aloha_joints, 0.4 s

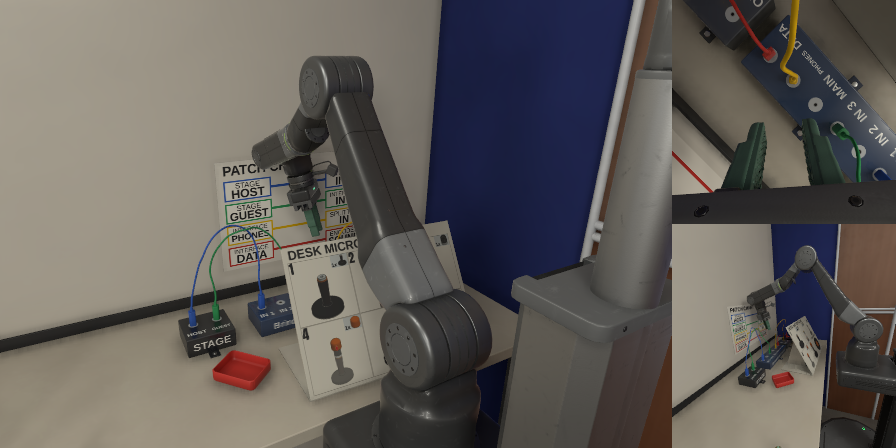R joints -1 48 62 -13 80 133, 642 -97 211, -15 -22 -96, -79 61 -1, 28. Torso joints 539. Base. Camera -358 388 631, 83 -45 -34, -48 -88 1
[-0.024, 0.837, 1.081, -0.219, 1.388, 2.313, 0.25, 0.539, 0.000, 0.000, 0.000]

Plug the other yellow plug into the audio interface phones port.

[0.047, 0.738, 1.055, -0.075, 1.406, 2.393, 0.28, 0.538, 0.000, 0.000, 0.000]
